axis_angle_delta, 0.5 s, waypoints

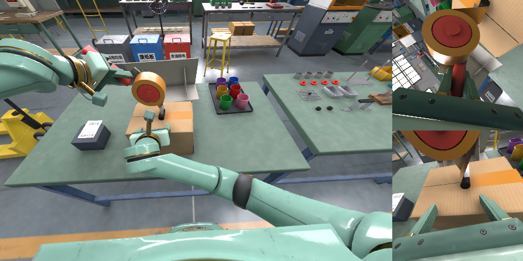R 468 136 968, 85 11 -51, 13 -99 0, 90. L 555 204 1129, 74 -41 -53, 1 79 -61, 22. Base. Head -3 52. Camera 143 -4 1358, 62 -4 -79, -6 -100 0

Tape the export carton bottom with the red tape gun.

right position: 0.2 0.0 -0.9; rotation: -0.17 0.98 0.05 1.3
left position: 0.3 6.3 -1.7; rotation: -0.99 0.10 0.03 6.3; gripper: 0.0
base: 0.0 0.0 0.0
head: -0.1 0.0
